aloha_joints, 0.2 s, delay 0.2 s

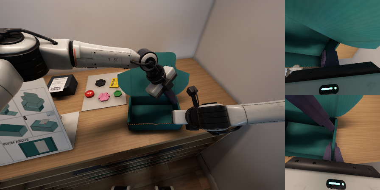R joints 84 49 -108 136 -140 78 94, 419 -170 30, 50 2 -86, 3 -100 0, 9. L joints 96 7 -107 80 -68 45 106, 473 -150 85, 1 -54 -84, 66 -63 41, 0. Torso joints 330. Base. Head 0 49. Camera 149 0 496, 66 0 -75, 0 -100 0
[1.667, 0.117, -1.864, 1.399, -1.192, 0.779, 1.848, 0.00, 1.472, 0.864, -1.889, 2.368, -2.444, 1.354, 1.648, 0.07, 0.330, 0.000, 0.000, 0.000, 0.001, 0.849]

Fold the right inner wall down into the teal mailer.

[1.792, 0.259, -1.848, 1.590, -1.233, 0.875, 1.695, 0.00, 1.468, 0.866, -1.889, 2.377, -2.450, 1.365, 1.661, 0.00, 0.330, 0.000, 0.000, 0.001, 0.001, 0.849]
